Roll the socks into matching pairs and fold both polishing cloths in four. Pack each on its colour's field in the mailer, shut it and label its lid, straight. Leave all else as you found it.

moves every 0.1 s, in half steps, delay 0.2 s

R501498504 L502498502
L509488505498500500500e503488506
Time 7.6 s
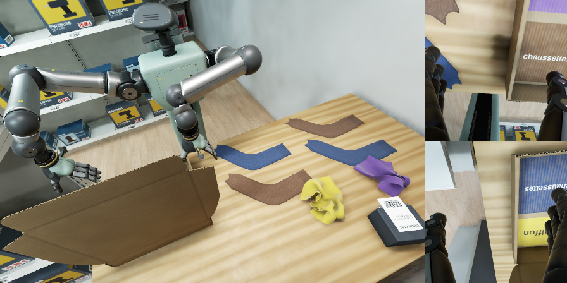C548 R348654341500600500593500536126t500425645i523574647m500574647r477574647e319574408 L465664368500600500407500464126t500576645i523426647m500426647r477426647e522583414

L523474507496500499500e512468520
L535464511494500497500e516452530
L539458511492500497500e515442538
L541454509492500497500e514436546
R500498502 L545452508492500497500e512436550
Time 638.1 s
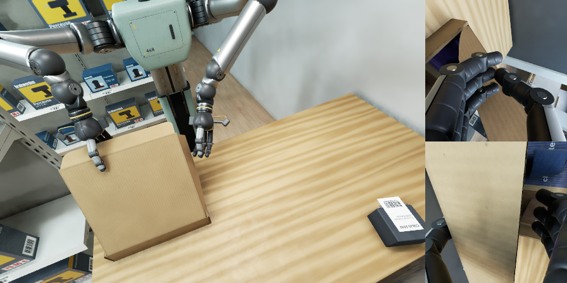C548 R394622344515590460467543584097t500441645i523556647m500555647r477556647e316545402 L474634353487554417492416447000t500506644i523498645m500493647r477499645e537546445

R491522525t500507501
R491522523t500508501
R491518519t500509501
R496512514t500509501
R499506508t500510502
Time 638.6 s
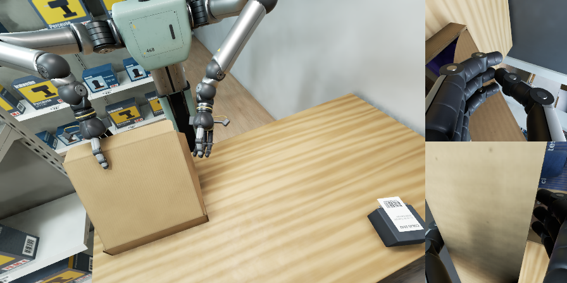C548 R392627350515590459467543584099t500439644i523556647m500555647r477556647e313547404 L474634353487554417492416447000t500506644i523498645m500493647r477499645e537546445

hold
Rt500510502
Rt500510501
Rt500510501
Rt500511501
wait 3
Rt500511501
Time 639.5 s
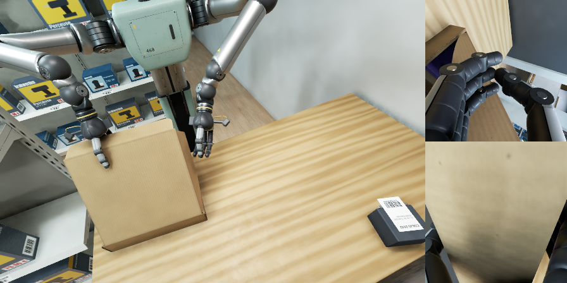C548 R392628350515590459467543584096t500442645i523556647m500555647r477556647e313547404 L474635353487554417492416447000t500506644i523498645m500493647r477499645e537546445

hold
hold
hold
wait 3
R500498500 L503490496504504499500m500505498e502498502
R503492496 L506482489509510495500t500498499i500498501m500504499r500498501e509496509
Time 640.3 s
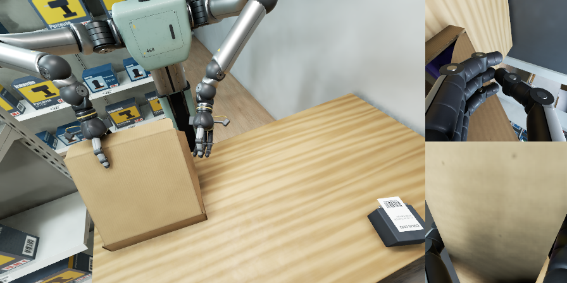C548 R392628350515590459467543584095t500443645i523556647m500555647r477556647e313547404 L474634353487554417492416447000t500506644i523498645m500493647r477499645e537546445

R505484491 L508478487513514494500t500504500i500493501m500498499r500493501e513500512
R506480487t500506502 L506480489515516496500t500503500i500495501m500500499r500494501e513500512
R508478487t500504501 L504478486515518496500t500505501i500493501m500497499r500492501e499488504
R508478487t500502501 L500480486515520494500t500502501i500497501m500499500r500497501e488480496
R506478489t500501500i500500499 L496480487517520492500t500505500i500495500m500496500r500495500e481476491
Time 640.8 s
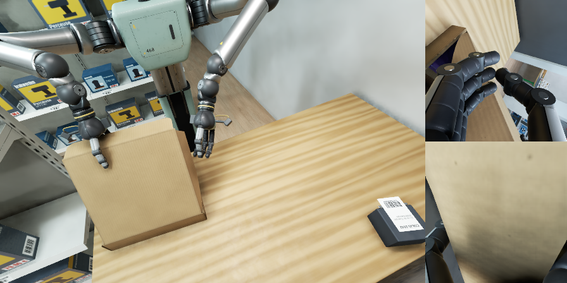C548 R393625347515591460467542584089t500449646i523556647m500555647r477556647e315545403 L475631349480562424482422440000t500509644i523493646m500492647r477493646e539544447

R505480493t500499500 L495480489519520492500t500502500i500498500m500498500r500499500
R504488499t500497500 L493484491519520492500t500505500i500495500m500495500r500495500
Rt500496499 L493488493517520492500t500502500i500498500m500499500r500499500
Rt500496499 L493492495517520494500t500505500i500496500m500496500r500495500
Rt500496499 L491492495519520494500t500507500i500493500m500494500r500493500
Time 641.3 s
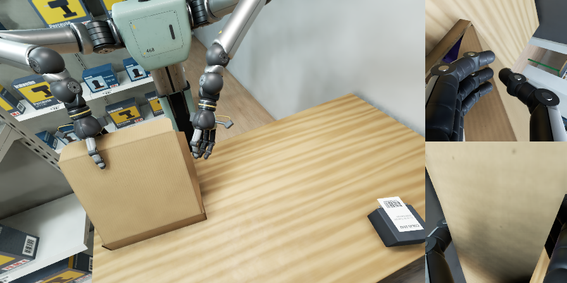C548 R394621345515591461467542584090t500448646i523555646m500555647r477556647e317543402 L474627346473574439467433434006t500513645i523489646m500489646r477489647e534539445

Rt500497499 L488494496517520492500t500510500i500490500m500490500r500490500
L484496500515520490500t500511500i500489500m500488500r500489500
Rt500498499 L483500504514518488500t500510500i500490500m500489500r500490500
L481502508511514489500m500493500
L481502508511514491500
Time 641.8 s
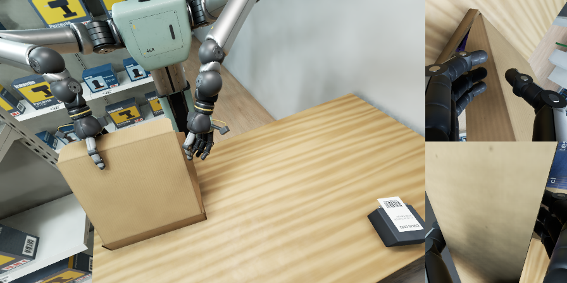C548 R394621345515591461467542584095t500443645i523556646m500555647r477556647e317543402 L470626345469585457449447432025t500522645i523479646m500479646r477479647e525535440

L483502508509512493500
Rt500501500 L491502507505506495500
L499500506502502498500t500501500
Rt500502501 L501498504
hold
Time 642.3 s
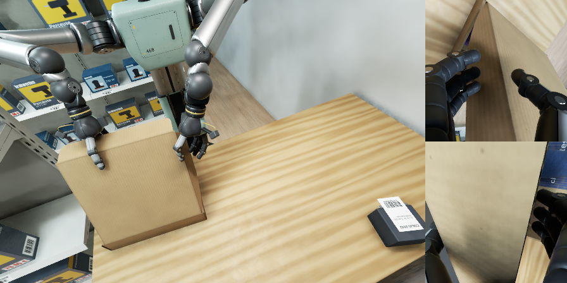C548 R394621345515591461467542584097t500441644i523556646m500555647r477556647e317543402 L466627346472591469438458434039t500529645i523472647m500472647r477472647e516534436

hold
Rt500502501
Rt500502500 L497498504
L494498503
Rt500502500 L490500503
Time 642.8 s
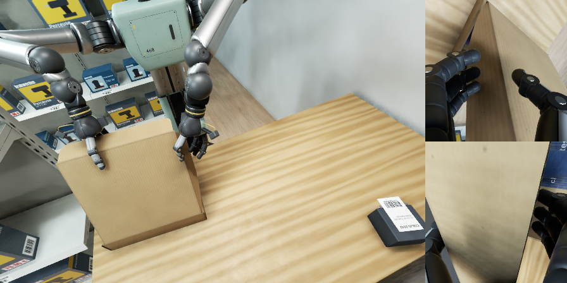C548 R394621345515591460467542584096t500442645i523556646m500555647r477556647e317543402 L465627346471591469438458434039t500529645i523472647m500472647r477472647e516534436

L488500502
Rt500502500 L486500502
L483502504
L483502506
Rt500501500 L485502508
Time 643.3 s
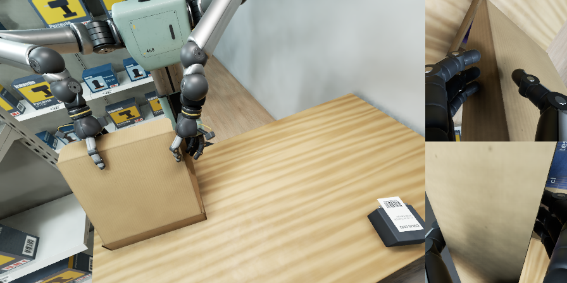C548 R394621345515591461467542584094t500443645i523556646m500555647r477556647e317543402 L462627346471591469438458434039t500529645i523472647m500472647r477471647e514534434

Rt500499500 L487502508r500502500
L489502509
R496492501502500500500t500497500i500502501m500502500r500502500 L493502509
R486482498506498503500
R476478497508498503500t500496500i500503501m500503500r500503500
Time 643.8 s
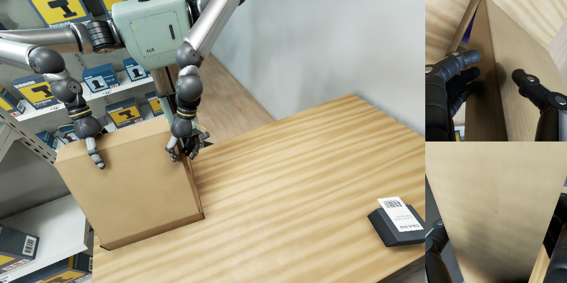C548 R393620345515591461467542585095t500443645i523556646m500556647r477556647e317543402 L458628347471591469438458434039t500529645i523472647m500472647r477472647e513534434

R472478494510498503500t500496500i500503500m500503500r500503500
R469484492508494503500m500503500
R465490487504490503500r500502500
R458496484502486502500
R452498484502484502500t500499500
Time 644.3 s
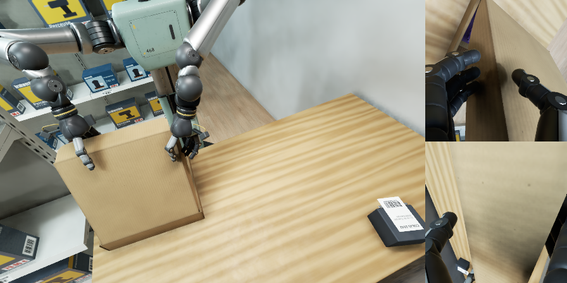C548 R386616342514594468462535586102t500439645i523560647m500559647r477559647e315543404 L458628347471591469438458434039t500529645i523472647m500472647r477472647e513534434

R450500481500482500500e480510518
R450500479500482500500
R452500480500482500500
R454500480500480500500
R460500483498478500500t500502500i500498500m500498500r500498500 Lr500501499
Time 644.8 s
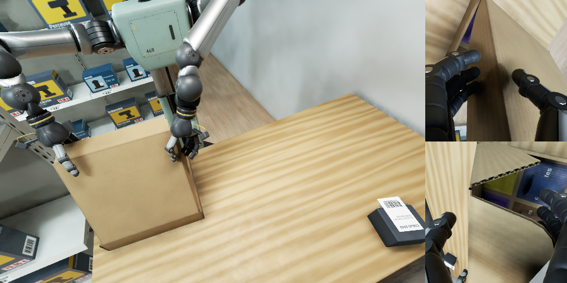C548 R372617336519594472447534578104t500438645i523560647m500560647r477560647e307547410 L458628347471591469438458434039t500529645i523472647m500472647r477472647e513534434

R466500483498476500500t500504500i500499500m500499500r500499500
R470500482496472499500t500502500m500500499r500500499
R474502481496470497500t500504500i500496500m500497500r500497500 Lr500501500
R479504477498470498500i500495500m500496500r500496500
R483506476498470498500t500503500m500495500r500495500
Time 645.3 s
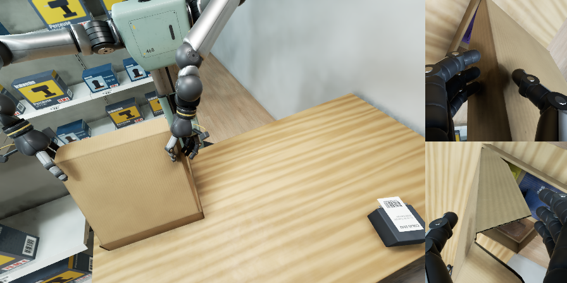C548 R362618330527593476430536562100t500441645i523559647m500559647r477559647e305550412 L458628347471591469438458434039t500529645i523472647m500472647r477473646e513534434

R491506475496472497500t500506500i500495500m500495500r500495500
R495508475496472497500t500503500i500495500m500496500r500496500
R501510476498474498500t500505500i500493500m500493500r500494500
R509510477498476498500t500507500i500491500m500491500r500491500 Lr500500501
R515512478498478498500t500509500i500489500m500489500r500489500
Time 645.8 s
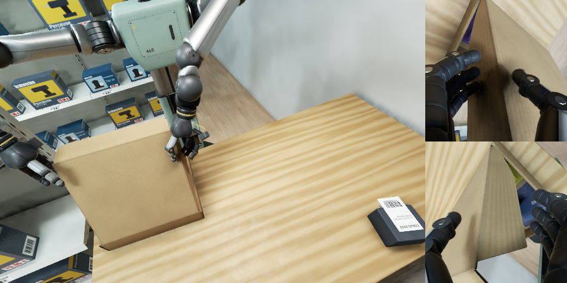C548 R360620323535592483417539541088t500446645i523551647m500552647r477552647e310548406 L458628347471591469438458434039t500529645i523472647m500472647r477473646e513534434

R517514476499478496500t500509500i500488500m500489500r500488500
R517516476499480496500t500508500i500488500m500488500r500488500e541510463
R519518478498482498500t500507500i500488500m500488500r500488500
R516514486498488498500t500507500i500494500m500489500r500489500
R509502495t500508500i500495500m500495500r500495500
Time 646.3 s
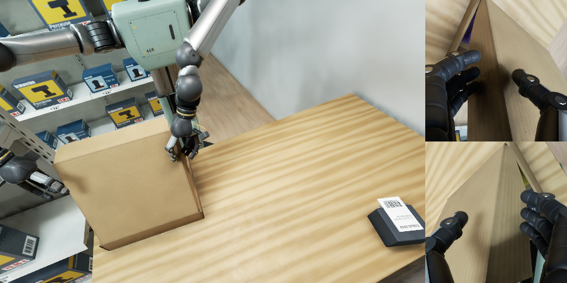C548 R364625316540591490412541523062t500456645i523535647m500535647r477536647e320549398 L458628347471591469438458434039t500529645i523472647m500472647r477472647e513534434

Rt500510500i500496500m500496500r500496500
Rt500507500i500499500m500499500r500499500 L499496504
Rt500503499i500497499m500496499r500496499 Lr500500499
Rt500501500i500498500m500499500r500499500
Rt500504500r500499500
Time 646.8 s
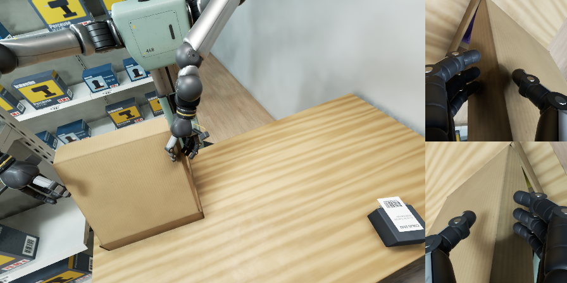C548 R365626315541591490412542521046t500466645i523530647m500529647r477529647e321549397 L458628347471591469438458434039t500529645i523472647m500472647r477472647e513534434

R504498503t500502500m500499500r500499500
Rt500507499i500498500m500497500r500497500
R501496504t500502500i500501500m500499500r500500501
Rt500503500i500499500m500499500r500499500
Rt500500501i500501500m500502500r500501500
hold
